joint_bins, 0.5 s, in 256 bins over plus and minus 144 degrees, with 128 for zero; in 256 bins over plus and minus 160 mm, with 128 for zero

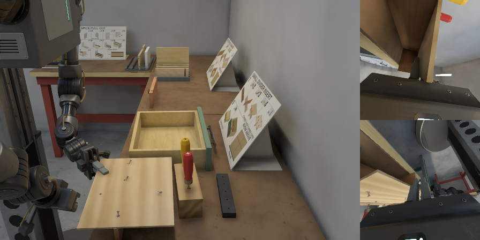R joints 47 75 -124 114 0 0 24, 216 -340 895, 12 59 -80, -98 20 0, 7. L joints -4 -1 -79 64 36 24 -79, 269 -171 888, 69 -73 0, 0 0 100, 5. Torso joints 939. Base. Camera 530 -995 1469, -1 91 -42, 100 2 0

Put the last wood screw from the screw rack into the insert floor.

141 124 132 139 104 112 128 0 128 128 128 128 128 128 128 0 128 128 128 128
